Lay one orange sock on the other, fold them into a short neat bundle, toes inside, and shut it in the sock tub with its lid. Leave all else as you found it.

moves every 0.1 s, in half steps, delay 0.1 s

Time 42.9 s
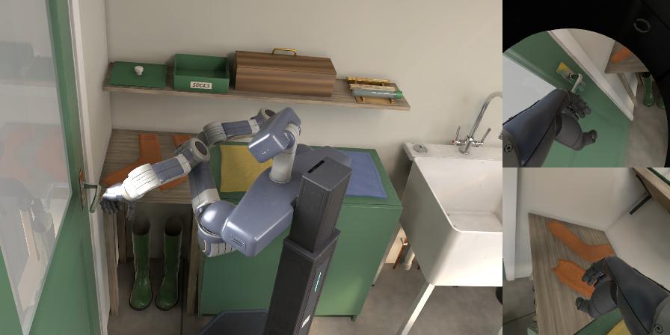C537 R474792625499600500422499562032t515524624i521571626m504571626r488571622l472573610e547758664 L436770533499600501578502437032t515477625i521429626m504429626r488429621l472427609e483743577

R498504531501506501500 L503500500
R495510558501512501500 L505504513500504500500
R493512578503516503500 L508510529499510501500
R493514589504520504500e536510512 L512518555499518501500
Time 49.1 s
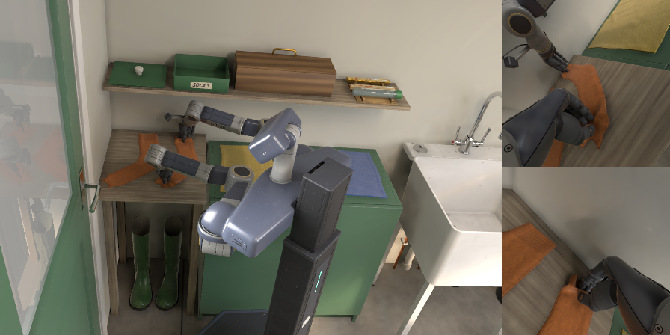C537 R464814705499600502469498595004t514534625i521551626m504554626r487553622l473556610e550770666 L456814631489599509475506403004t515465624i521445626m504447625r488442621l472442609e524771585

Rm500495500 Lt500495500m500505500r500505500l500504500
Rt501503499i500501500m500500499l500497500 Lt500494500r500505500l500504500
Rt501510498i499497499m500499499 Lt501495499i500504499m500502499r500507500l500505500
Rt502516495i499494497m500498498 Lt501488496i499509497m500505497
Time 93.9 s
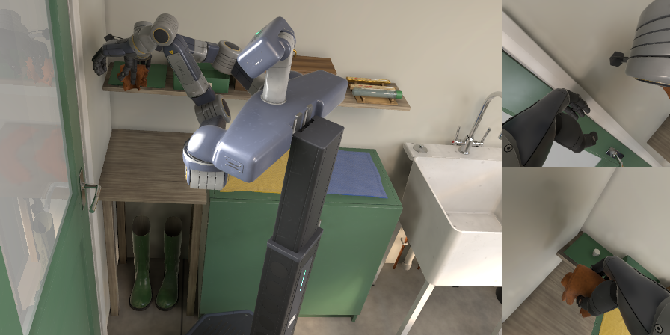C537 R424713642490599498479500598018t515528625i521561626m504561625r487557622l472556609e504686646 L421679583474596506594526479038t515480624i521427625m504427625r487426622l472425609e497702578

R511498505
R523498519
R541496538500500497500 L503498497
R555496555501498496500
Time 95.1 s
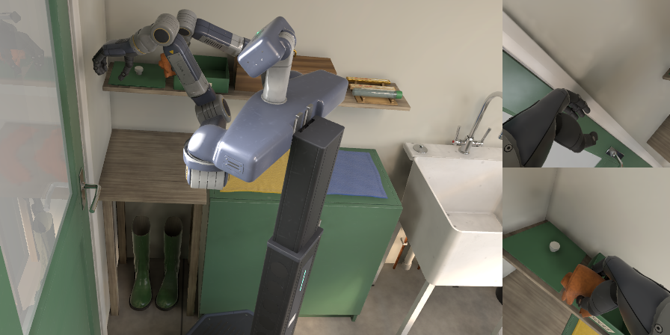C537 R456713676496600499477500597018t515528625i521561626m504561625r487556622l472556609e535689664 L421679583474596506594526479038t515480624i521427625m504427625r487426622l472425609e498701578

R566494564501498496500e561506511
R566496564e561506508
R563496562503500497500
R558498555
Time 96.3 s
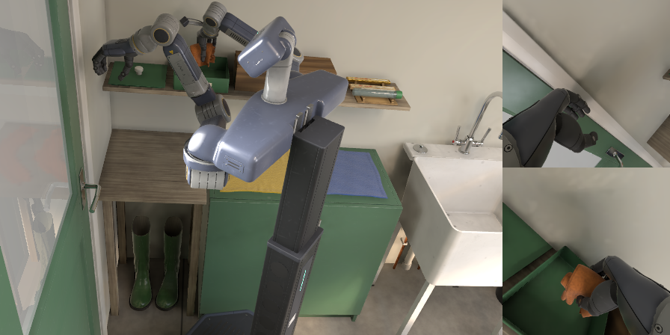C537 R479712699500600500476500597018t515528625i521561626m504561625r487556622l472556609e558692667 L421679582474596506594526479038t515480624i521427625m504427625r487426622l472425609e497701578

R501542493e507520501
R501552493e514524500
R503558491
R503556491
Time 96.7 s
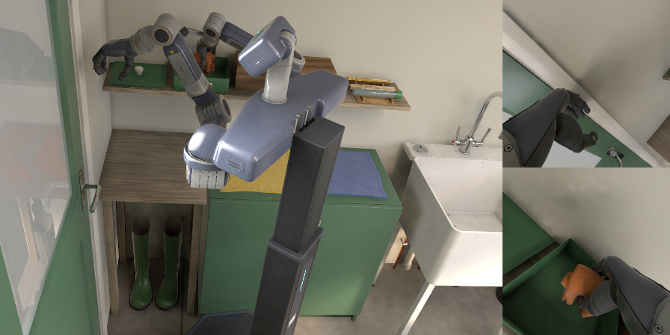C537 R479723699500600500476500597018t515528625i521561626m504561625r487556622l472556609e560696667 L421679583474596506594526479038t515480624i521427625m504427625r487426622l472425609e498701578

R501542493
R501530493
R501514493
hold
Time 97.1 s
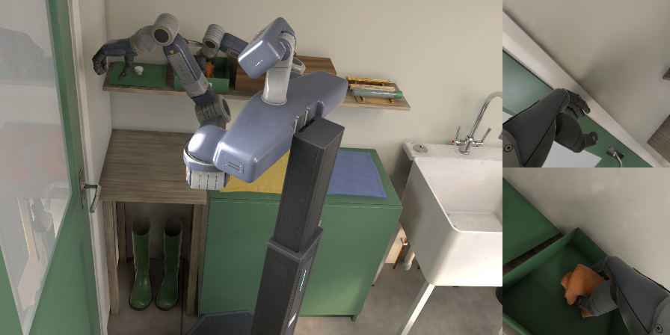C537 R479732698500600500476500597018t515528625i521561626m504560625r487556622l472556609e561703667 L421679583474596506594526479038t515480624i521427625m504427625r487426622l472425609e497701578

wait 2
Rm500498499
Rt500499500i500505501m500507501r500509502l498510502
Rt500481501i500523502m500524502r500524503l497524502
Rt500469500i500531501m500535500r500536501l499536498
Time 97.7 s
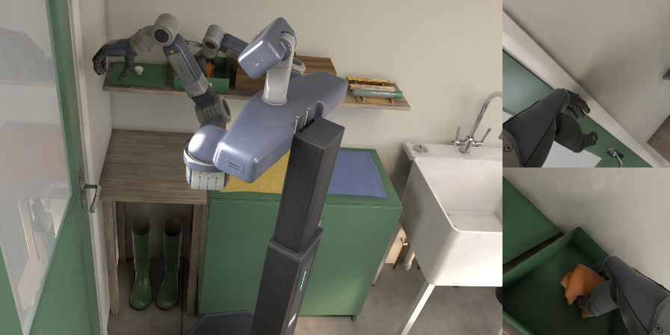C537 R479732698500600500476500597019t515527625i521562626m504562626r487558622l472558610e562703667 L421679583474596506594526479038t515480624i521427625m504427625r487426622l472425609e497701578

Rt500469499i500532498m500529499r501528499l501532494
Rt500481498m500517498
Rt500493499i500508498r501510497l502509496
Rt500500499r500507498
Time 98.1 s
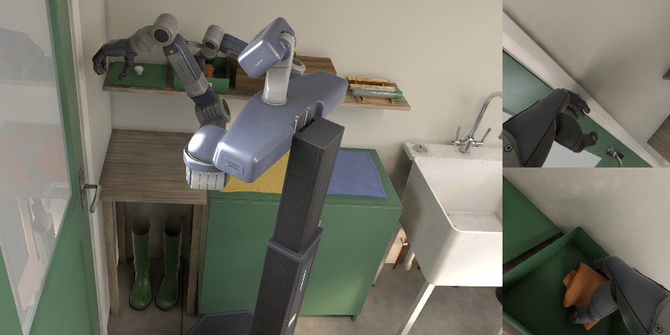C537 R479732698500600500476500597086t515495625i521597626m504596626r488592623l471596607e562703667 L421679583474596506594526479038t515480624i521427625m504427625r487426622l472425609e497701578

Rt500501500m500501500
R500496497
hold
R501496496
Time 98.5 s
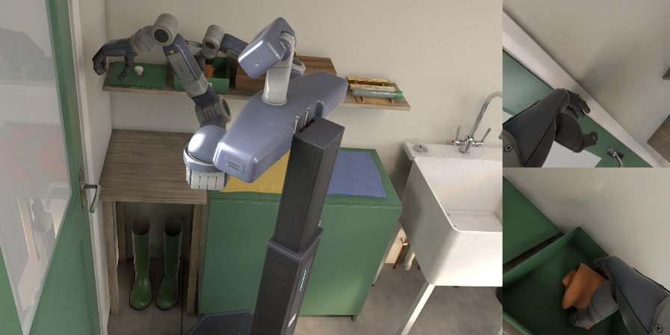C537 R479732698500600500476500597088t515495624i521599625m504598626r488599621l472599605e561703667 L421679583474596506594526479038t515480624i521427625m504427625r487426622l472425609e497701578

R503496497
R503494497
hold
R500496497
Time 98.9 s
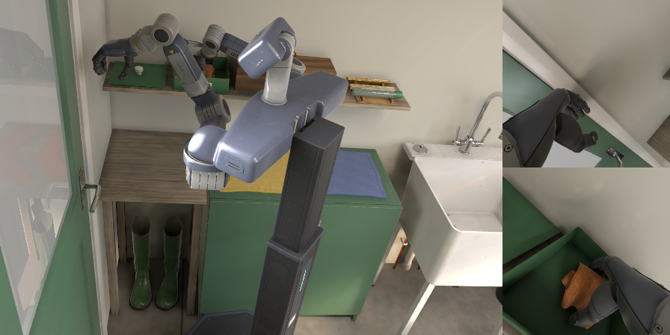C537 R479732698500600500476500597088t515495624i521599625m504598626r488599621l472599605e562703667 L421679583474596506594526479038t515480624i521427625m504427625r487426622l472425609e497701578

R500496497
hold
R501492496
R501472496
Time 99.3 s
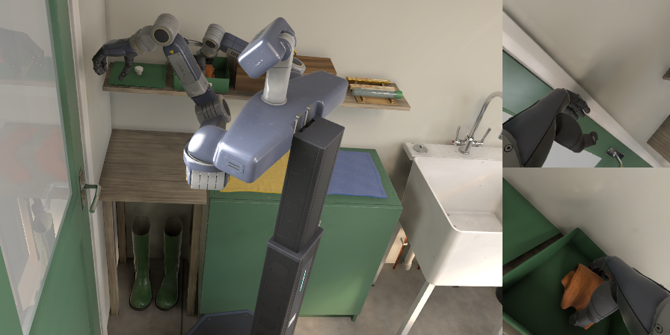C537 R479731698500600500476500597088t515495624i521599625m504598626r488599621l472599605e561703667 L421679583474596506594526479038t515480624i521427625m504427625r487426622l472425609e497701578

R501452496e490470502
R501434496
R500422497
R501432496
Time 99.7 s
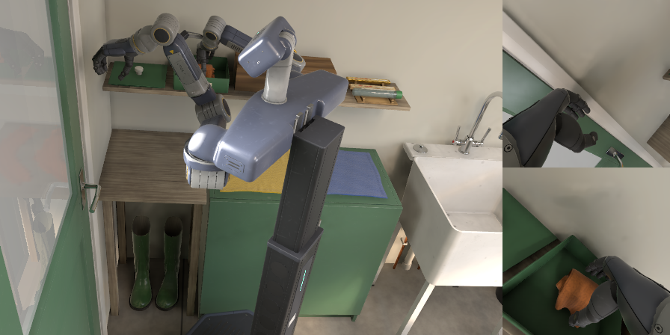C537 R479722698500600501476499597088t515495624i521599625m504598626r488599621l472599605e560697667 L421679583474596506594526479038t515480624i521427625m504427625r487426622l472425609e497701578

R500452494e490472499
R500474497e496480499
hold
hold
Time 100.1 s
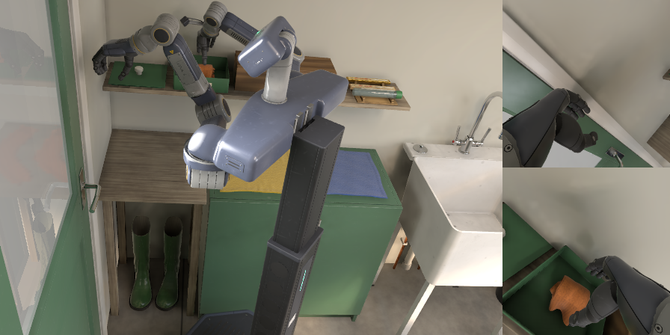C537 R479711698500600500476499597088t515495624i521599625m504598626r488599621l472599605e558691667 L421679582474596506594526479038t515480624i521427625m504427625r487426622l472425609e497701578

hold
R486498495500498500500t500504500i500495500m500496500r500495500
R466496493501494501500t500512500i500488500m500489500r500488500l500494503
R439496489504492501500t500507501i500496501m500498500r500494500
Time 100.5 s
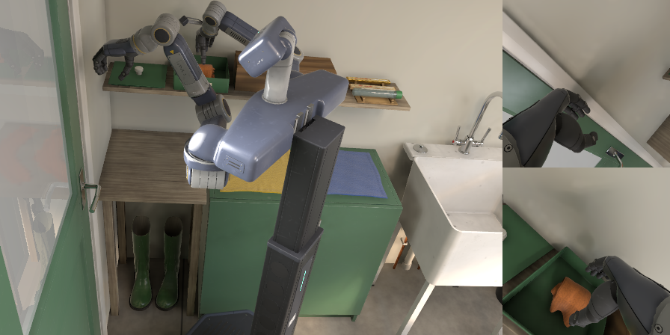C537 R477711698500600500475500597084t515497625i521596625m504596626r488597621l472599605e557691667 L421679583474596506594526479038t515480624i521427625m504427625r487426622l472425609e497701578

R419496487506490500500t500510501i500495501m500498500r500495500l500492503
R406494486507486501500t500501500i500497500m500497500r500497500l500499500
R401496486506486503500i500498499l500496501e423488485
R402504488504486501500t500499499i500498500e424492481
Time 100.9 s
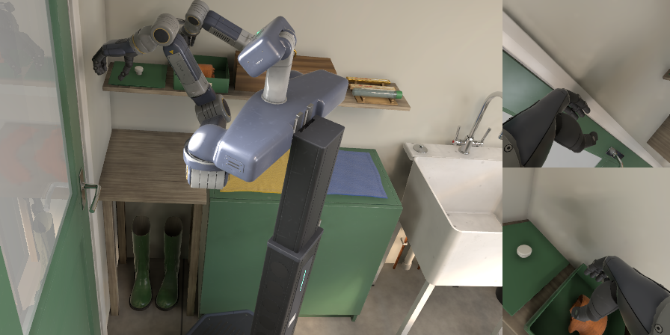C537 R458710696499600504466496594068t515506625i521588626m504591626r488589621l472592608e543689666 L421679583474596506594526479038t515480624i521427625m504427625r487426622l472425609e497701578

R405512487503486503500i500499500m500499500e422500478
R405522487501488501500t501515499i500490500m500496499
R406530489497488500500t500501500i500499500m500498500
R409530489497488500500t500511500i500495500m500496500
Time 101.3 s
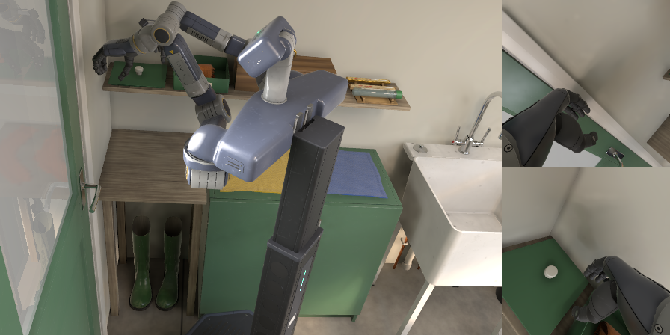C537 R436714694498600504457496590058t515512624i521583626m504587625r488587621l472589609e526688661 L421679583474596506594526479038t515480624i521427625m504427625r487426622l472425609e498701578

R416528490500488500500t499494500i500504500m500501500
R437522491500492500500
R463514493500494500500
R486504495
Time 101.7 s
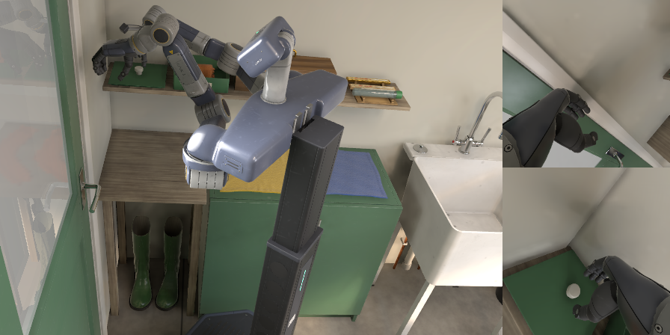C537 R420720692499600502450498587062t515509625i521586626m504586625r488587621l472589609e509690652 L421679582474596506594526479038t515480624i521427625m504427625r487426622l472425609e498701578

hold
hold
hold
R498510496t501504500i500496500m500496500r500496500l500494500
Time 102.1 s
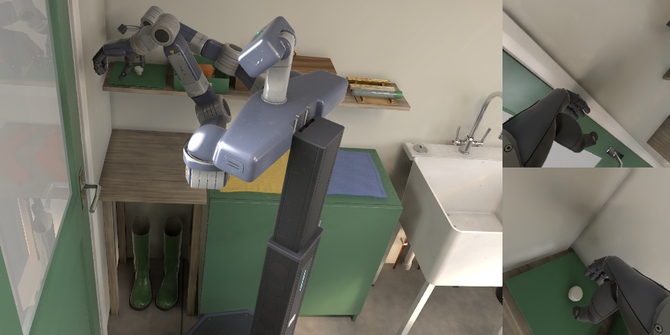C537 R419720693499600502449498586064t514508624i521586626m504587625r488587621l472589609e507690650 L421679583474596506594526479038t515480624i521427625m504427625r488426622l472425609e498701578

R498522496497500500500t501512500i500489500m500488500r500488500l500487500
R500536494i500488500m500488500r500488500l500487500
R500542494499500499500t500511500i500488500m500488500r500488500l500488500
R501536496t500510500i500487500m500488500r500488500l500487500
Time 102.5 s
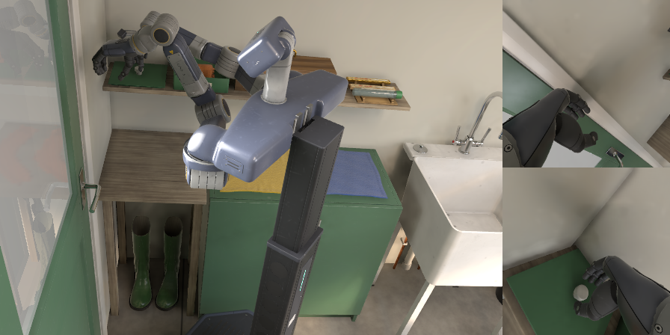C537 R418727692499600501449499586043t515518624i521576626m504576625r488576622l472576609e508693650 L421679582474596506594526479038t515480624i521427625m504427625r487426622l472425609e498701578

R501526496t500509500i500487500m500488500r500488500l500488500
R501514496500500500500t500510500i500489500m500488500r500488500l500495500
Rt500510500m500501500r500495500l500495500
Rt501512497i500494498m500498499r500495500
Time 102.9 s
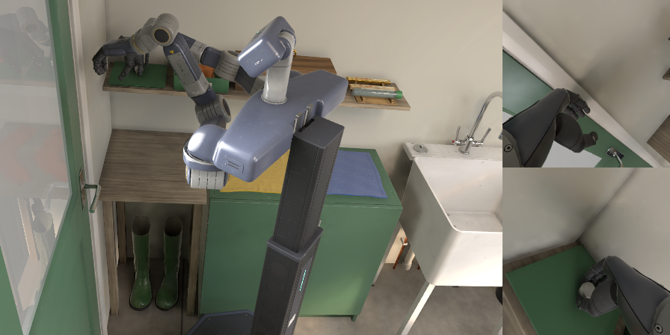C537 R418732692500600500449500586021t515527625i521563626m504564626r488562622l472565609e508696651 L421679583474596506594526479038t515480624i521427625m504427625r487426622l472425609e498701578

Rt502524491i499487494m500494496
Rt504532485i499480491m501488495
R503498497t502523490i499485494m501491496
Rt502521492i499485495m501490497r500497500l501497500
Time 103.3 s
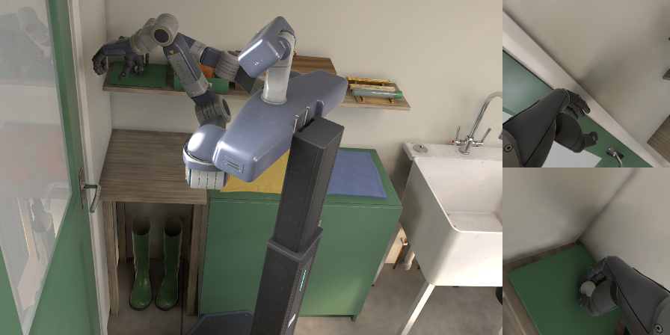C537 R418732692500600500449500586017t515531624i521561625m504565625r488559622l472561609e507696651 L421679583474596506594526479038t515480624i521427625m504427625r487426622l472425609e498701578

hold
Rt502521493
hold
hold
hold
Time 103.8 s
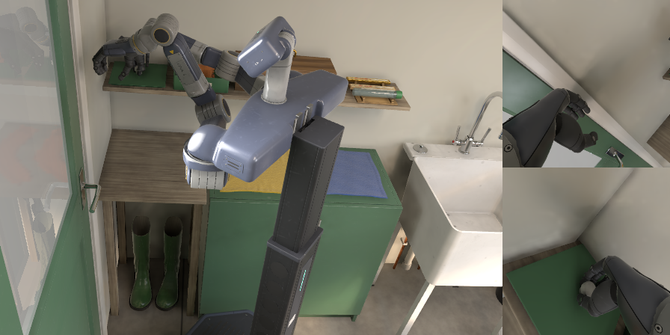C537 R418732692500600500449500586016t516531623i522560625m504564625r488556622l473558609e508696651 L421679583474596506594526479038t515480624i521427625m504427625r487426622l472425609e498701578

hold
R501494496
R503486494e493486496
R504474496
R510452495
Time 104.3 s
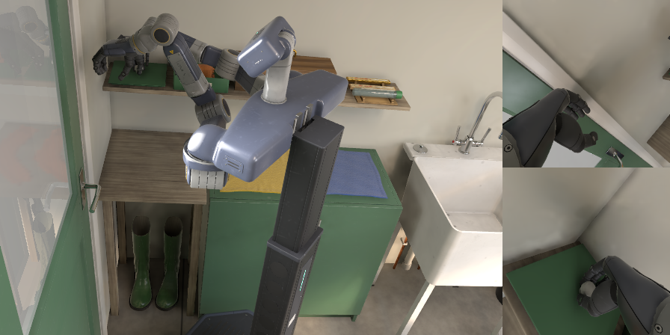C537 R418731692500600500449500586016t516531623i522560625m504563625r488556622l473558609e508695651 L421679583474596506594526479038t515480624i521427625m504427625r487426622l472425609e498701578

R515434492
R525422491t502525490i498485494m500490496
R538422492t503529489i498483494m500489496
R556438493t504532486i498481492m500488495e542474526
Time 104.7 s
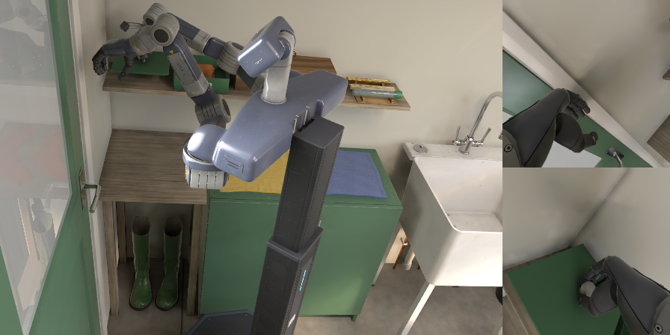C537 R421718691500600500449500586016t516531623i522560625m504563625r488556622l473558609e510689651 L421679583474596506594526479038t515480624i521427625m504427625r487426622l472425609e498701578

R573458495e559486536
R589476499e573500542
R596488500i500480492e583510540
R599492500t502530487e583512534
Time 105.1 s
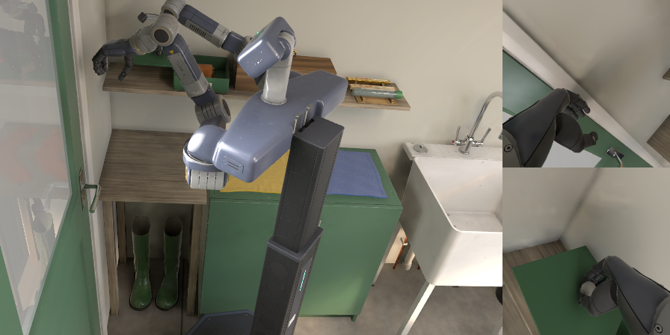C537 R439708691500600501449499586015t516532623i520561625m503563625r488556622l473558609e524686659 L421679583474596506594526479038t515480624i521427625m504427625r487426622l472425609e498701578

R598494498e584512527
R595496498e583514520
R592500499e580516514
R588504503e577518509
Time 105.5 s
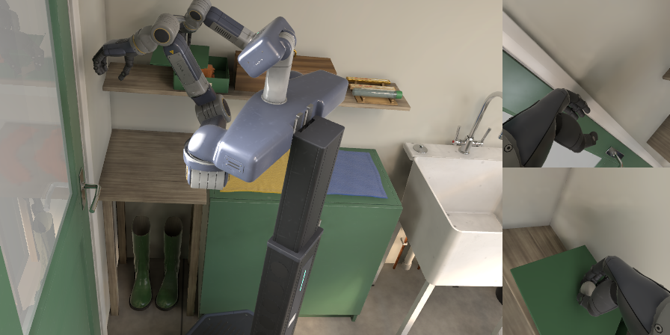C537 R460707692500600501449499586015t516531623i520561625m503563625r488556622l473558609e544688666 L421679583474596506594526479038t515480624i521427625m504427625r487426622l472425609e497701578

R579504503e571518503
R559504501
R538502500
R518500498499500499500
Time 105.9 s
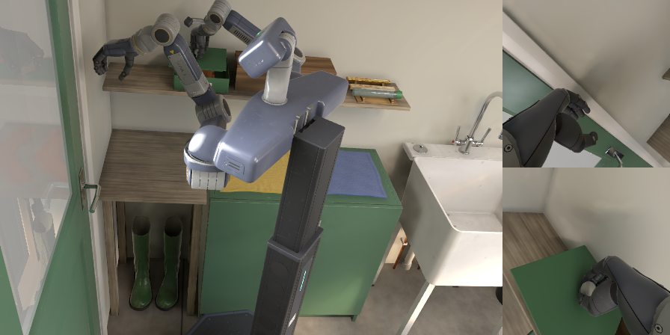C537 R476708693500600501449499586015t516531623i520561625m503563625r488556622l473558609e559692667 L421679583474596505594526479038t515480624i521427625m504427625r487426622l472425609e497701578

R504498496
hold
hold
R504512507500496503500t501530487
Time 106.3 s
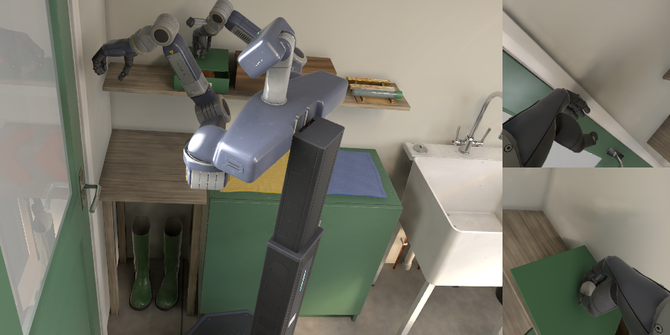C537 R477708693500600500449500586015t516531623i520561625m503563625r488556622l473558609e561693667 L421679583474596506594526479038t515480624i521427625m504427625r488426622l472425609e497701578

R508528518502492504500
R508532518502494504500
R505528510500496503500
R502522504
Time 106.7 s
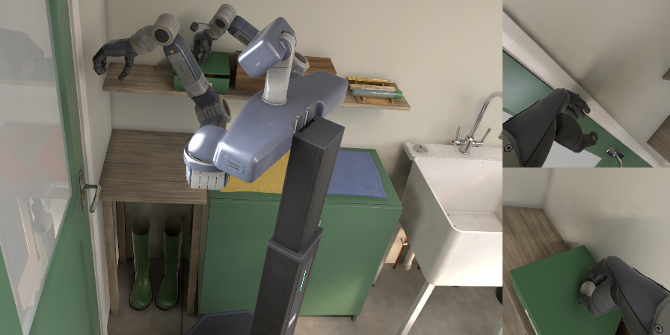C537 R478713696498600500446499584015t515531623i520561625m503563625r488556622l473558609e564698667 L421679583474596506594526479038t515480624i521427625m504427625r487426622l472425609e497701578

R500516497500498500500
R500510494
R501510496
R501508499
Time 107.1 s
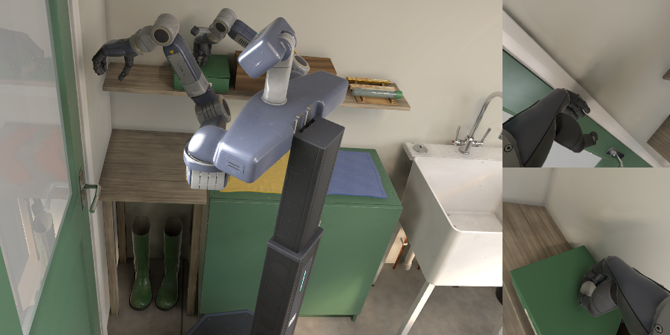C537 R478717697497600500445498583015t515532623i520561625m503563625r488556622l473558609e565701667 L421679582474596506594526479038t515480624i521427625m504427625r487426622l472425609e497701578

hold
hold
hold
R501500499e503494500
R501494499t500530487
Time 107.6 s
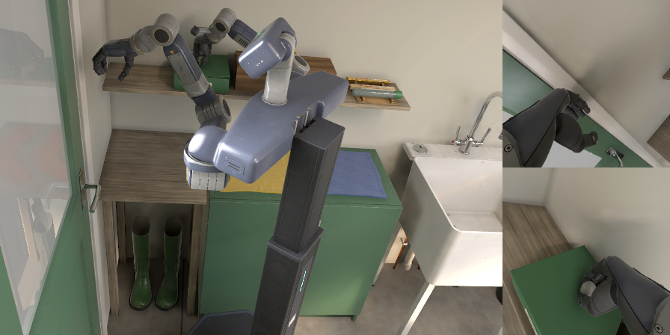C537 R478717697497600500445499583015t515532623i520561625m503563625r488556622l473558609e564701667 L421679582474596506594526479038t515480624i521427625m504427625r487426622l472425609e497701578

R500492497501502501500
R500492494501504501500
R500496492
R501500493
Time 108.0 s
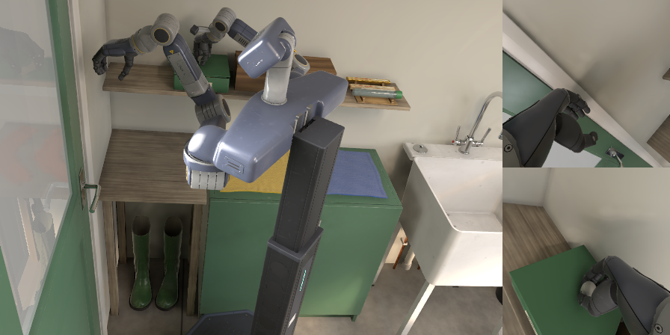C537 R478717697497600500447499584015t515532623i520561625m503564625r488556622l473558609e564699667 L421679583474596505594526479038t515480624i521427625m504427625r487426622l472425609e497701578

R500506494
R501510496
hold
hold
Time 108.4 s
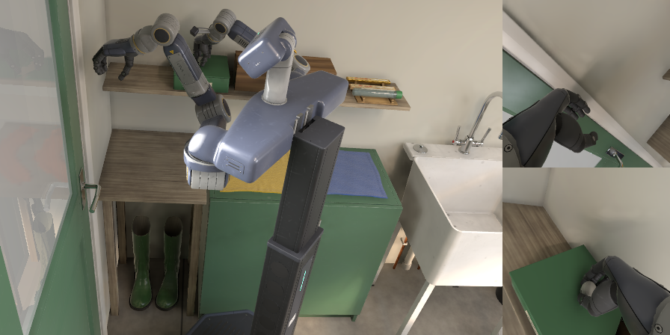C537 R478718697497600501447498584015t515532623i520561625m503564625r488556622l473558609e565700667 L421679582474596506594526479038t515480624i521427625m504427625r487426622l472425609e497701578

R500506497
hold
R501504496
R501494496
R501486496
R500486494500502500500
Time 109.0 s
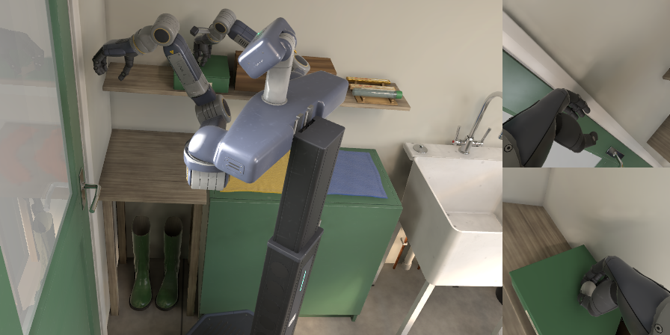C537 R478717697497600500447498585015t515532623i520561625m503564625r488556622l473558609e565700667 L421679583474596506594526479038t515480624i521427625m504427625r487426622l472425609e497701578

R503490494501504501500
hold
R501496496500502500500
R500498497
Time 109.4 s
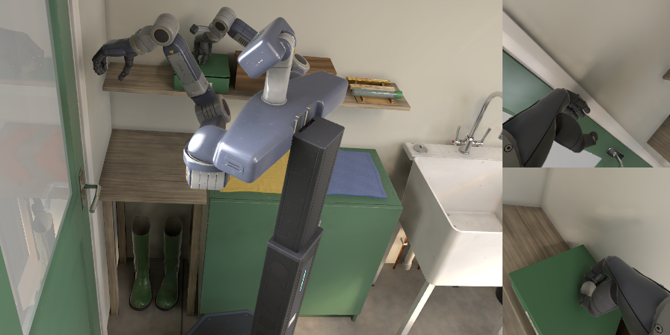C537 R478716697497600501448498585015t514532623i520561625m503564625r488556622l473558609e564699667 L421679583474596506594526479038t515480624i521427625m504427625r487426622l472425609e497701578

hold
hold
R501500496500502500500
R501502496500504500500
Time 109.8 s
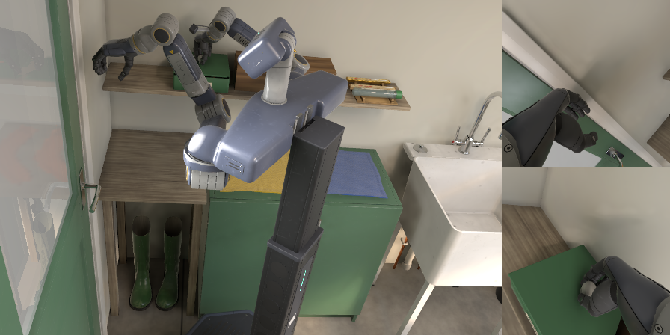C537 R478716697497600500449498586015t514532623i520561625m503564625r488556622l473558609e564699667 L421679583474596506594526479038t515480624i521427625m504427625r487426622l472425609e497701578

R501504496t501529488i500479492m502487495
R501506496
R500508497
R500508497t502529488i496484493m501486494
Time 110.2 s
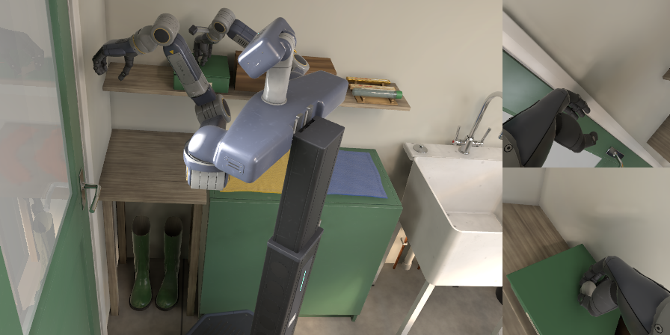C537 R478717697497600500450498587014t514532623i524558625m504564625r488556622l473558609e564700667 L421679583474596506594526479038t515480624i521427625m504427625r488426622l472425609e497701578

hold
R500508497t502527489i496486494m501488495
hold
Rt504529489i498483493m501486495
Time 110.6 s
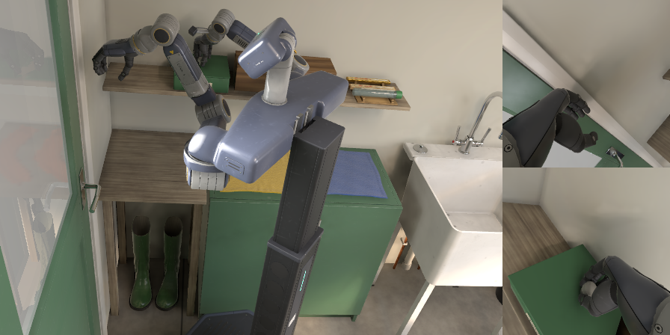C537 R478718697497600500450498587014t513532623i522558625m504564625r488556622l473558609e564700667 L421679582474596506594526479038t515480624i521427625m504427625r487426622l472425609e497701578

R501506499
R501510499t505529488m501485494
R503516497m502487495
R504522498
R503526500
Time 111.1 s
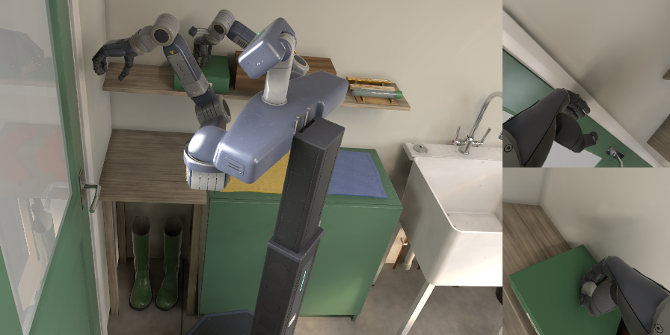C537 R477718696497600501450498586014t512532623i521559625m503565625r487557622l473558609e564701667 L421679582474596506594526479038t515480624i521427625m504427625r488426622l472425609e497701578

Rt506531486m501488496
hold
hold
R503512500t503516495i500491497m501494499e503496500
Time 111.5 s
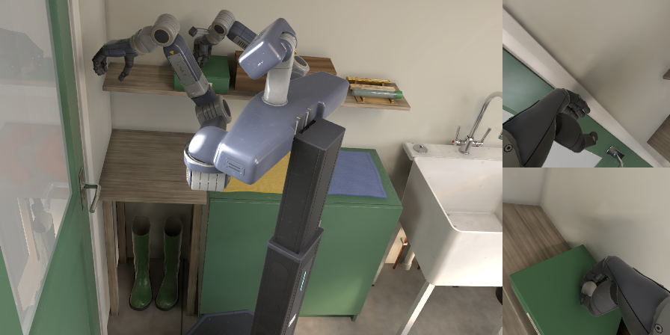C537 R477718696496600501450497586014t512533623i520559625m503565625r487557622l473558609e564701667 L421679582474596506594526479038t515480624i521427625m504427625r488426622l472425609e497702578

R503498500t501500500i501500500m501500500
R503494500t500498500i500502500m500501500r500502500l500502500
R504494498t500498500i499503500m500503500r500504500l500503500
R504492496t500497500i499504500m500504500r500505500l500505500
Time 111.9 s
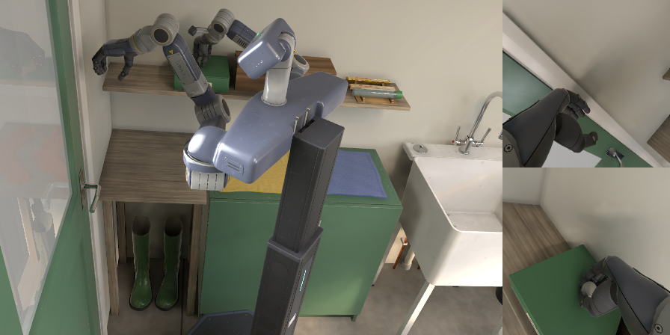C537 R477718697497600500450499586018t513530623i521560625m503566625r487557622l473559609e564700667 L421679583474596505594526479038t515480624i521427625m504427625r488426622l472425609e497702578

R503490494t500492500i499511500m501508500r500511500l500509500
R500482494t501485501i499519500m501513500r500518500l499517501
R501474493t502487501i499521499m501516500r500518499l499516500
R508460486503500500500i500513499m502514499r500513499l500513500
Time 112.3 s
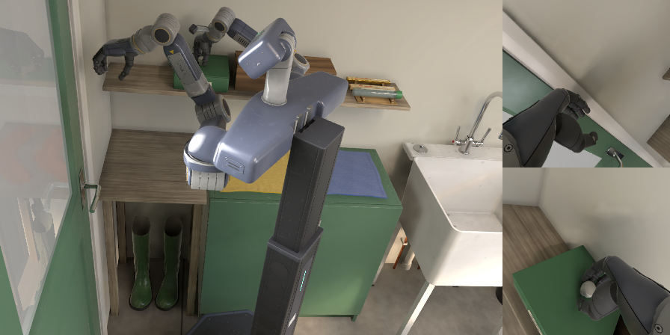C537 R478715697497600500450498587041t513520624i520575625m503577625r487572622l472573610e564699667 L421679583474596506594526479038t515480624i521427625m504427625r488426622l472425609e497701578

R516450477504500501500i501502500m501502500r500505500
R533448457509500503500i501496500m500495500
R546450439513500504500i500496501e542482493
R554456430514500505500r500499500e548482490
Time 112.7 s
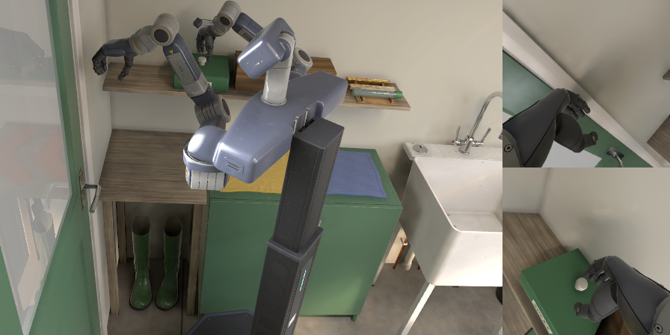C537 R483705690495600505450493586051t514515624i521581625m504582625r487581622l472582610e566695666 L421679583474596505594526479038t515480624i521427625m504427625r487426622l472425609e497701578

R554462430513500507500e544488489
R541472445510500504500
R524482465506500500500
R511492483503500500500
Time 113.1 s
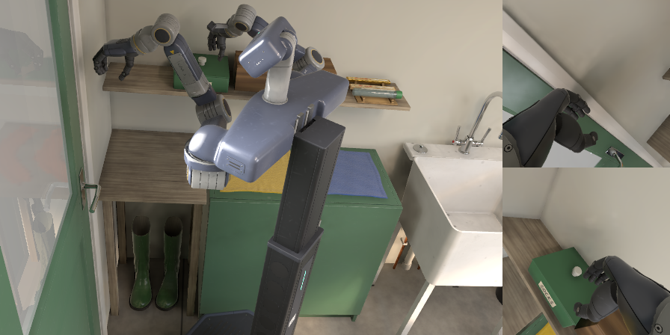C537 R493697678491598515451483585050t514515624i521580626m504580625r487580622l473582610e576692664 L422679582474596506594526479038t515480624i521427625m504427625r487426622l472425609e497701578

hold
hold
R501498496
hold
